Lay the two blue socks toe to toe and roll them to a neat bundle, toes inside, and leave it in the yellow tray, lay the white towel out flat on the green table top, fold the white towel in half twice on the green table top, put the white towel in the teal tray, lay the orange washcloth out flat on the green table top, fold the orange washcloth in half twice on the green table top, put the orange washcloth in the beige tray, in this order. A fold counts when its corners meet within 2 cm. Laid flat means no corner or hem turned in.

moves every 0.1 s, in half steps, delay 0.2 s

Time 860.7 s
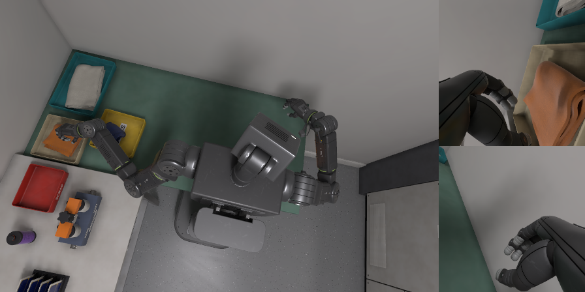C571 R601738370483594529450466580021t513522605i517556605m504556605r489556602l477558592e640748283 L357776342453581464584527452041t511490604i518436605m504436605r494480572l485477571e445758289

L500500497502498499500r499498495l502500495
L497498497506486495500r499498495l502500495
L495498497509472492500r499498496l502499495
L492498497512460490500r499497496l502499495e501506568
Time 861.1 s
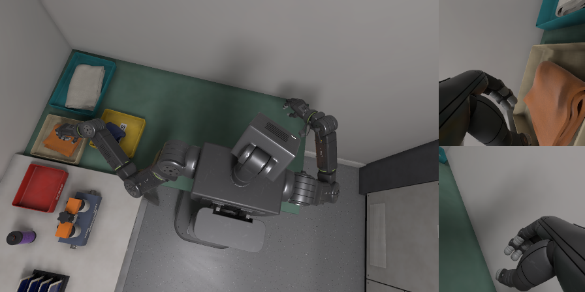C571 R601738370483594529450466580021t513522605i517556605m504556605r489556602l477558592e640748283 L357776342454581464584527453041t511490604i518436605m504436605r493479563l485477564e445758289

L493496498514456488500r499497496l501499495e506508587
L492496497515454487500r499497496l501499495e510506597
L492498497514454485500r499497496l501498495e509500600
L492498494514454485500r500497496l501498496e504492600
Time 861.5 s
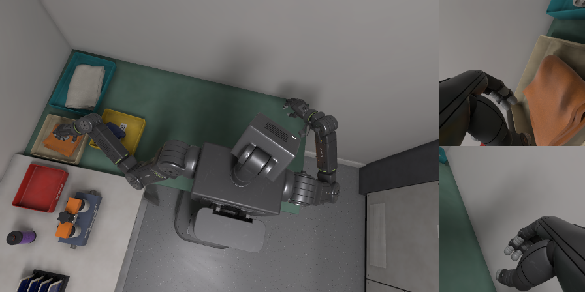C571 R601738370483594529450466580021t513522605i517556605m504556605r489556602l477558592e640748283 L356776342467586461593524473041t511490604i518436605m504436605r493476557l485476558e445759298

L492498494514454485500r500497496l501498496e501484597
L491498492515452487500r499496497l500498496e499476601
L491498492514452488500r499496497l500498496e501468605
L492498491514454488500l500497496e498462602
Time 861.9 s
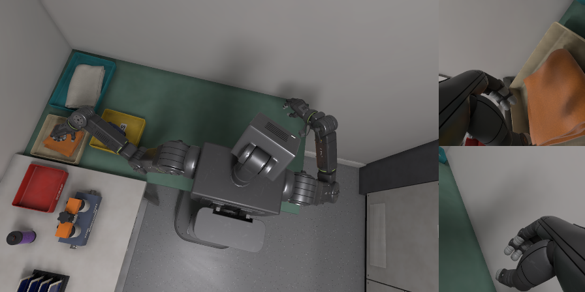C571 R601738370483594529450466580021t513522605i517556605m504556605r489556602l477558592e640749283 L355776341483591462598517499041t511490604i518436605m504436605r493472552l484474553e446759313

L494498490514454488500l500497497e493454593
L494502487516454488500l500497497e488452579
L494504484518454490500l499497497e482450565
L494508481519454492500e479452552
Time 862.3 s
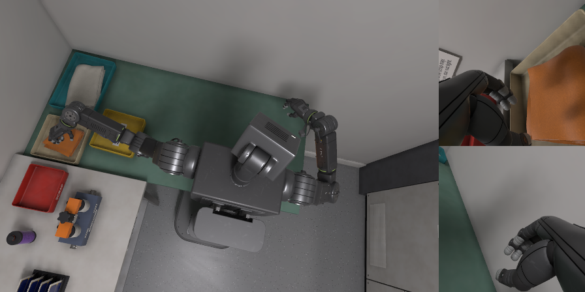C571 R601738370483594529450466580021t513522605i517556605m504556605r489556602l477558592e640749283 L354776340499595468596510526041t511490604i518436605m504436605r492468549l483471548e446753329

L493510480518454493500l500499499e474452541
L493514480519454494500e472452532
L492514478519454494500
L492516478519454494500e466452519
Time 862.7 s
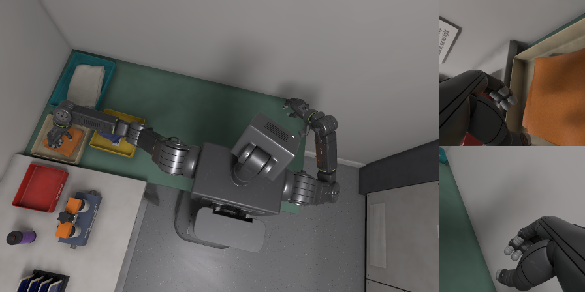C571 R601738370483594529450466580021t513522605i517556605m504556605r489556602l477558592e640749283 L353778337511597479587501550041t511490604i518436605m504436605r492468549l482468546e443746338

L492518478519456494500e463450516
L494520481519456494500
L497522484519460494500e464454504
L498522489515470495500
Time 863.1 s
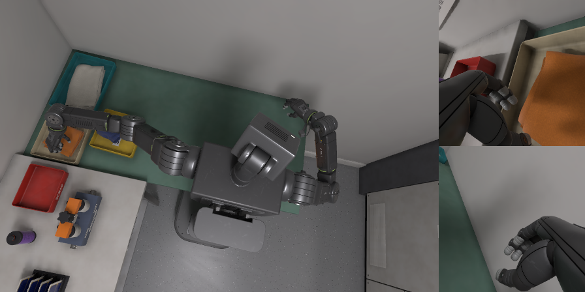C571 R601738370483594529450466580021t513522605i517556605m504556605r489556602l477558592e640749283 L352781334518598493571492570041t511490604i518436605m504436605r492468549l482468546e437738342

L498522491e483476502
L500524494
L502524496500498500500
hold
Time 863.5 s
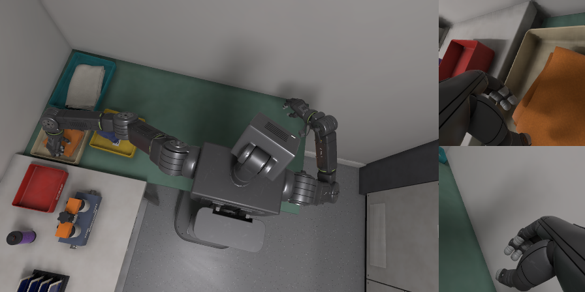C571 R601738370483594529450466580021t513522605i517556605m504556605r489556602l477558592e640748283 L351785333520598503559485579041t511490604i518436605m504436605r492468549l482468546e433732342

L500508497
hold
hold
hold
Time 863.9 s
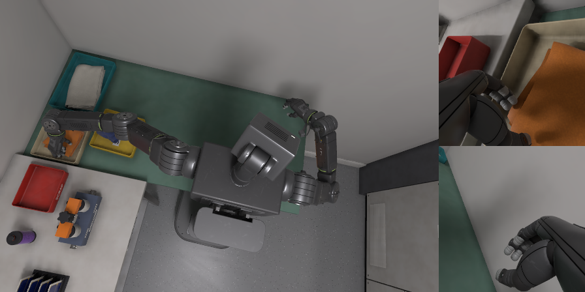C571 R601738370483594529450466580021t513522605i517556605m504556605r489556602l477558592e640749283 L351788333520598503559485579041t511490604i518436605m504436605r492468549l482468546e432732341

L504504499e501494507
L506508500
L507512499
L508514501e503496510
hold
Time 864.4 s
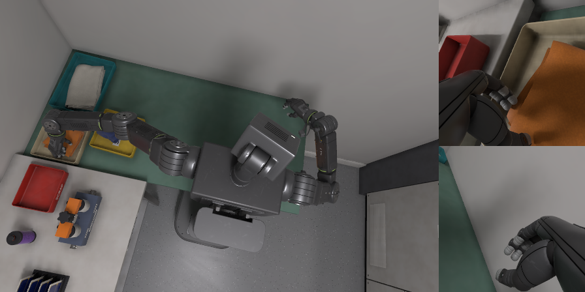C571 R601738370483594529450466580021t513522605i517556605m504556605r489556602l477558592e640748283 L351788333520598503559485579041t511490604i518436605m504436605r492468549l482468546e432732342

hold
hold
hold
hold
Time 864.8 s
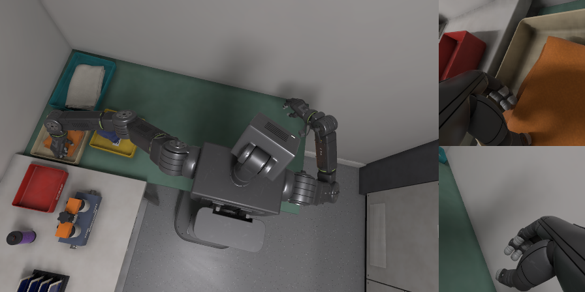C571 R601738370483594529450466580021t513522605i517556605m504556605r489556602l477558592e640749283 L352790333520598503559485579041t511490604i518436605m504436605r492468549l482468546e433731343

Lt502486500
Lt502485500
hold
hold
hold
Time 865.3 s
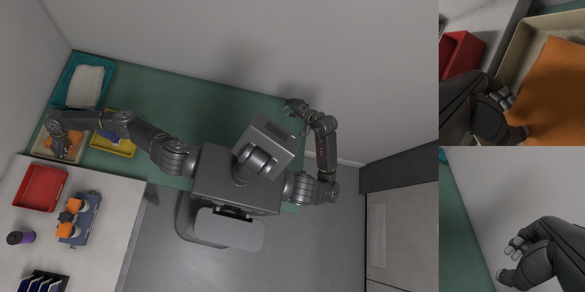C571 R601738370483594529450466580021t513522605i517556605m504556605r489556602l477558592e640749283 L352790333520598503559485579030t513479604i518436605m504436605r492468549l482468546e433731343

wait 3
Lt500499500
hold
hold
L500492497
L500484497e501488510
L502476499
L503470500
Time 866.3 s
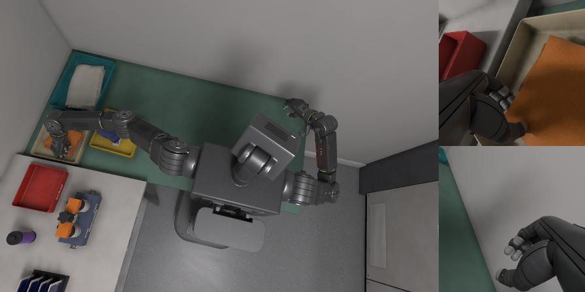C571 R601738370483594529450466580021t513522605i517556605m504556605r489556602l477558592e640749283 L352790333520598503559485579028t513476604i518436605m504436605r492468549l482468546e433731343

L502466506e502474524
L502462511e501464528
L505458522
L508458528e506458532
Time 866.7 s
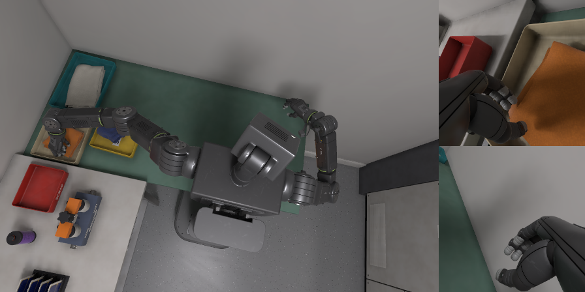C571 R601738370483594529450466580021t513522605i517556605m504556605r489556602l477558592e640749283 L352785334520598503559485579027t513475604i518436605m504436605r492468549l482468546e433728346

L508468525
hold
hold
hold
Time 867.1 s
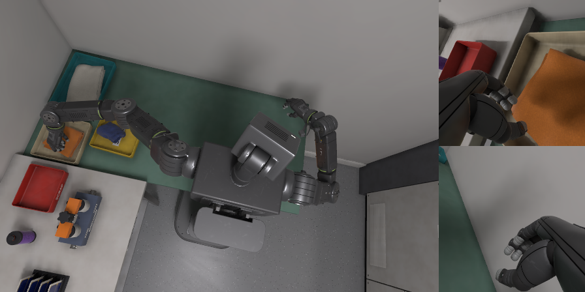C571 R601738370483594529450466580021t513522605i517556605m504556605r489556602l477558592e640748283 L353780338520598503559485579027t513475604i518436605m504436605r492468549l482468546e434722351

hold
Lt499508500
Lt497521500
Lt497522500
hold
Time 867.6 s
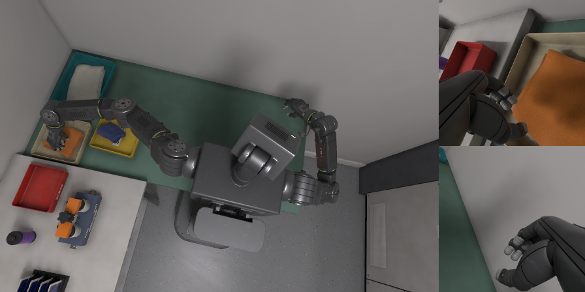C571 R601738370483594529450466580021t513522605i517556605m504556605r489556602l477558592e640748283 L353779338520598503559485579031t513479605i518436605m504436605r492468549l482468546e434721351

hold
hold
hold
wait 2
L497512481e493498495
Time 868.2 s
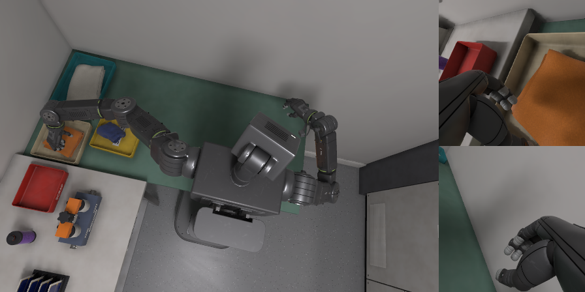C571 R601738370483594529450466580021t513522605i517556605m504556605r489556602l477558592e640748283 L353779338520598503559485579050t510498604i518436605m504436605r492468549l482468546e434721351

L494528468
L494538463e486504483
L495540467
L496534477
L497530484
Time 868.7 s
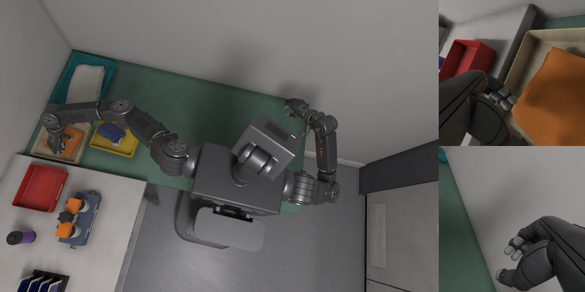C571 R601738370483594529450466580021t513522605i517556605m504556605r489556602l477558592e640748283 L352783335520598503559485579050t510498604i518436605m504436605r492468549l482468546e433722350

L499526490
L499522493
L500514494
hold
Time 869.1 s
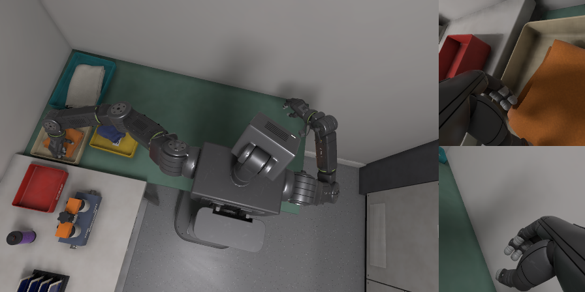C571 R601738370483594529450466580021t513522605i517556605m504556605r489556602l477558592e640748283 L352788332520598503559485579050t510498604i518436605m504436605r492468549l482468546e431723347

hold
hold
hold
Lt502486500
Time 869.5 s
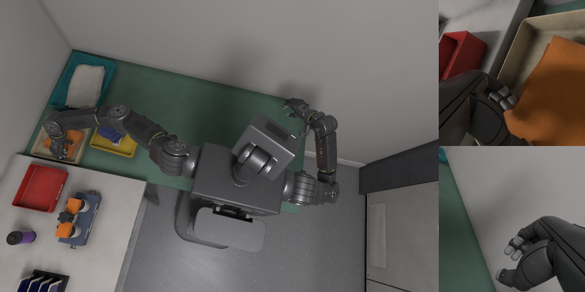C571 R601738370483594529450466580021t513522605i517556605m504556605r489556602l477558592e640748283 L352790331520598503559485579050t510498604i518436605m504436605r492468549l482468546e431724346

Lt503478500
hold
hold
hold
Lt500498500
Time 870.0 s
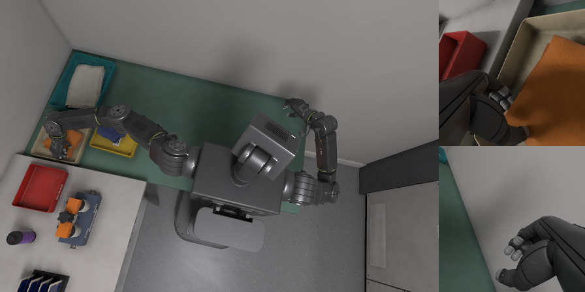C571 R601738370483594529450466580021t513522605i517556605m504556605r489556602l477558592e640748283 L352790331520598503559485579031t513480605i518436605m504436605r492468549l482468546e431724346

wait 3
L502490499
L502482499
L502474499
L501470502
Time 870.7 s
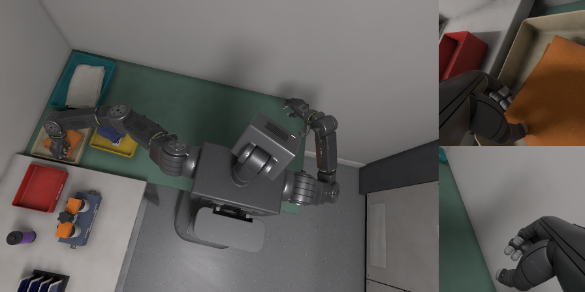C571 R601738370483594529450466580021t513522605i517556605m504556605r489556602l477558592e640748283 L352790331520598503559485579029t513478605i518436605m504436605r492468549l482468546e431724346

L502466506
L505462515
L507460526
L509458535
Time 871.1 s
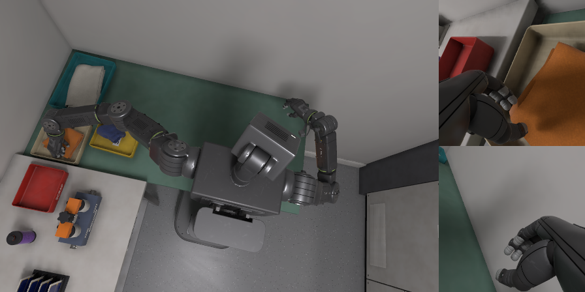C571 R601738370483594529450466580021t513522605i517556605m504556605r489556602l477558592e640748283 L352785332520598503559485579029t513477605i518436605m504436605r492468549l482468546e432722348

L506468529
hold
hold
hold
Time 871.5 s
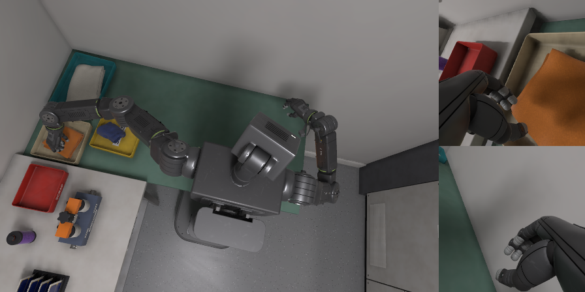C571 R601738370483594529450466580021t513522605i517556605m504556605r489556602l477558592e640748283 L353780337520598503559486579029t513477605i518436605m504436605r492468549l482468546e433719351

hold
hold
Rt500495500i500505500m500505500r500505500l500506500 L508478503498504504500t500510499i500498500m500498500r499499529l501501522
Rt500489500i500511500m500511500r500511500l500511500 L513458510498510507500t500516499i500493500m500492500r497465552l498484542
Rt500485500i500516500m500516500r500512500l500516500 L520444514496514511500t500520500i500487500m500487500r498459547l495459542
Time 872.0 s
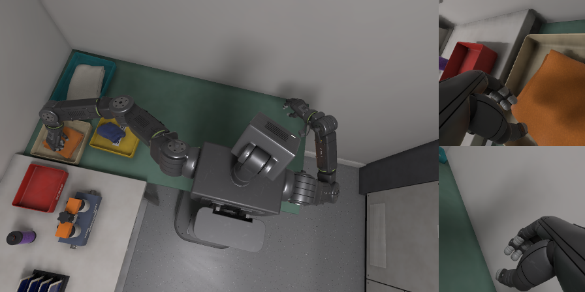C571 R601738370483594529450466580021t513522605i517556605m504556605r489557602l477558592e640748283 L353779338520598503559485579029t513477605i518436605m504436605r492469550l482469546e433719352

Rt500482500i500517500m500517500r500514500l500515499 L526440518496514511500t500519500i500484500m500484500r498452523l494448520
Rt500482500i500518500m500518500r500518500l501513497 L533442519495514512500t500518499i500486500m500483500r500471505l496464502
Rt500482499i500517499m500518500r500519500l500513494 L537444521494514511500t500513498i500490499m500487500r500479500l499482495
Rt500488498r500512500 L541448520494516511500t500508499i500493499l500492496
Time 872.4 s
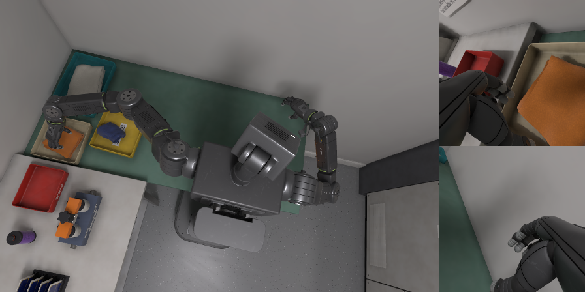C571 R601738370483594529450466580057t513505605i517574606m504574605r489572603l476576591e640748283 L355771340515599500565490575067t513500605i518420605m504421605r489426603l477427591e439717358

Ri500505499r500508499 L547450521495518512500r500494499l500494497
L555454521496520514500
L565456521496520514500
L574458518496522514500
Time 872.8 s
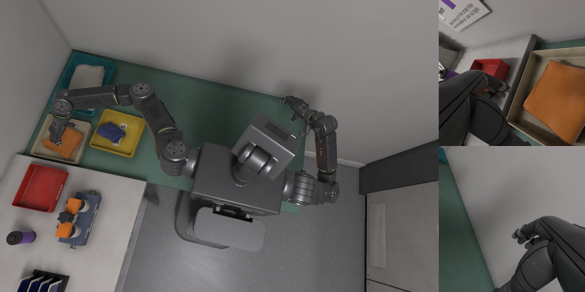C571 R601738370483594529450466580081t513490603i518589604m504589605r489589602l477585587e640748283 L362763344508600496572497569081t513511603i518411604m503410605r489410602l477415587e450715365

L582462519495522512500
L589464521495522512500
L598468522495522512500e623508518
L605468521496522514500
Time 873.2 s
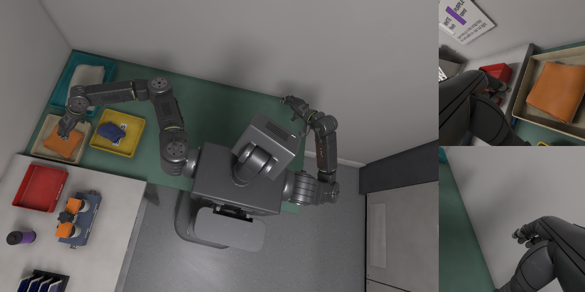C571 R601738370483594529450466580081t513490603i518589604m504589605r489590602l477586587e640748283 L373756347499600494580504560081t513511603i518411604m503410605r489410602l476412586e465714372

L610472521496522514500
L619474522496522514500
L625476522495520512500
L630478523495520512500
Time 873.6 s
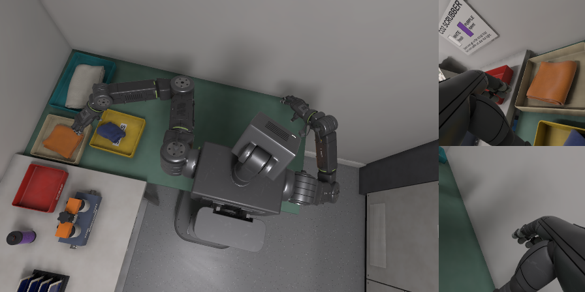C571 R601738370483594529450466580081t513490603i518589604m504589605r489590602l477586587e640748283 L389751351490599492586513549081t513511603i518411604m503410605r489410602l476412586e486715374

L626480521495520512500
L592486515
L552492508
hold
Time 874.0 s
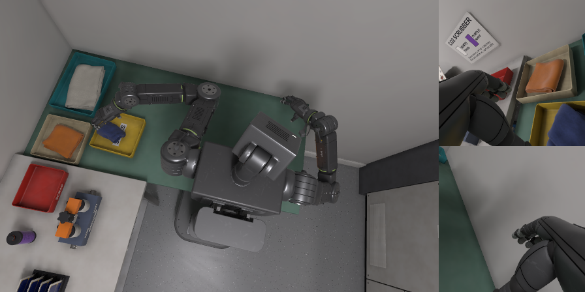C571 R601738370483594529450466580081t513490603i518589604m504589605r489590602l477586587e640748283 L409747355481598492590521539081t513511603i518411604m503410605r490410602l476412586e511716369

hold
L499502498
hold
hold
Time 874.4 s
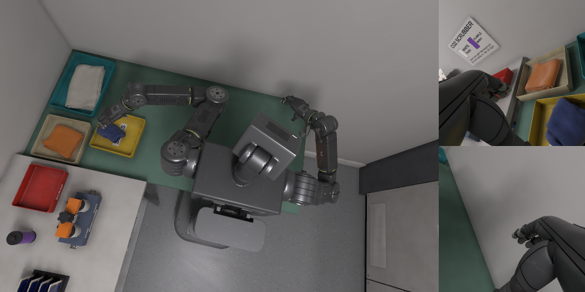C571 R601738370483594529450466580081t513490603i518589604m504589605r489590602l477586587e640748283 L414747355480598491590522537081t513511603i518411604m503410605r490410602l476412586e518717365

hold
hold
L496502498
hold
hold
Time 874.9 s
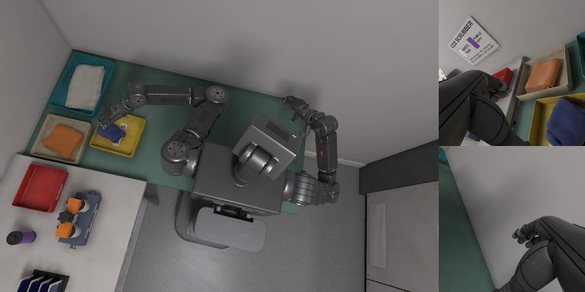C571 R601738370483594529450466580081t513490603i518589604m504589605r489590602l477587587e640748283 L414747355480598491590521537081t513511603i518411604m503410605r490410602l476412586e518716365

L499500498
hold
hold
hold
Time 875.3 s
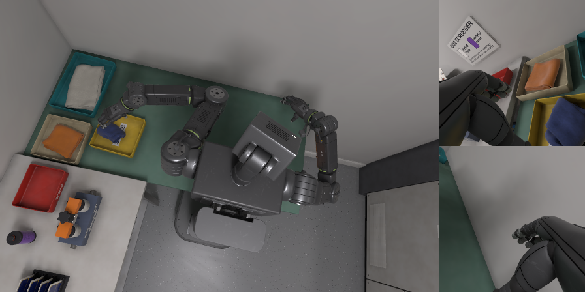C571 R601738370483594529450466580081t513490603i518589604m504589605r489590602l477587587e640748283 L414747355480598491590521537081t513511603i518411604m503410605r490410602l476412586e518717365

hold
hold
hold
hold
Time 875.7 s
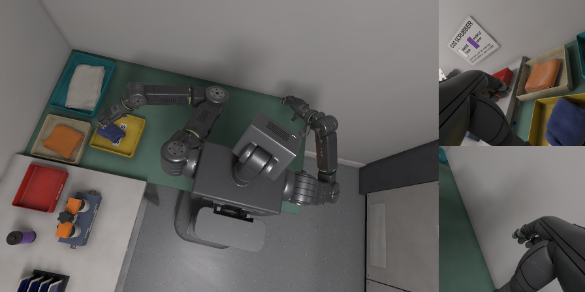C571 R601738370483594529450466580081t513490603i518589604m504589605r489590602l477587587e640748283 L414747355480598491590521537081t513511603i518411604m503410605r490410602l476412586e518717365

hold
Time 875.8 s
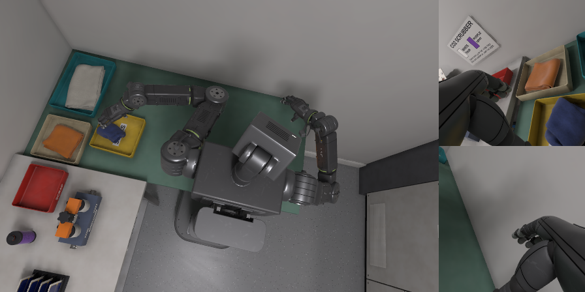C571 R601738370483594529450466580081t513490603i518589604m504589605r489590602l477587587e640748283 L414747355480598491590521537081t513511603i518411604m503410605r489410602l476412586e518717365

hold
hold
hold
hold
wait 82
done
